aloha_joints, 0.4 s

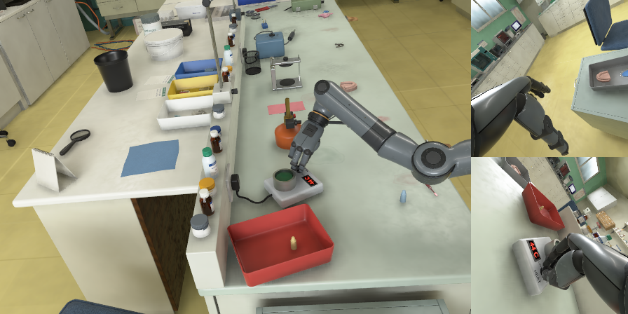R joints 57 50 89 64 -8 -105 -96, 366 -775 58, 20 -23 -95, 96 22 15, 5, tips 17 36 122, 24 56 124, 6 60 124, -13 41 62. L joints 107 45 -68 75 -101 87 -127, 606 -13 260, 0 0 -100, -100 0 0, 96, tips 17 13 122, 29 -106 123, 6 -107 125, -18 -107 121. Torso joints 399. Camera 1103 -118 792, -50 -66 -56, -73 67 -14
[1.867, 0.783, -1.180, 1.301, -1.768, 1.516, -2.220, 1.00, 0.017, 0.013, 0.122, 0.029, -0.106, 0.123, 0.006, -0.107, 0.125, -0.018, -0.107, 0.121, 0.988, 0.875, 1.559, 1.113, -0.134, -1.837, -1.677, 0.05, 0.017, 0.036, 0.122, 0.024, 0.056, 0.124, 0.006, 0.060, 0.124, -0.013, 0.041, 0.062, 0.399]

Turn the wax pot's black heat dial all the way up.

[1.867, 0.784, -1.180, 1.301, -1.768, 1.516, -2.220, 1.00, 0.017, 0.013, 0.122, 0.029, -0.106, 0.123, 0.006, -0.107, 0.125, -0.018, -0.107, 0.121, 1.000, 0.832, 1.544, 1.169, -0.182, -1.796, -1.590, 0.00, 0.019, 0.046, 0.119, 0.023, 0.049, 0.121, 0.006, 0.055, 0.122, -0.013, 0.041, 0.059, 0.399]
